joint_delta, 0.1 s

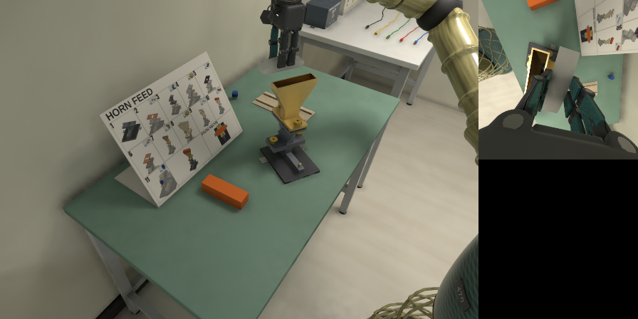R joints 150 69 53 101 -67 -106 -6, 617 -507 335, 0 0 -100, 56 -83 0, 33. Torso joints 458. Base. Camera 597 354 781, 11 -70 -70, -99 -17 1

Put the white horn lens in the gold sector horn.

R519517500545508498534489 B500500500
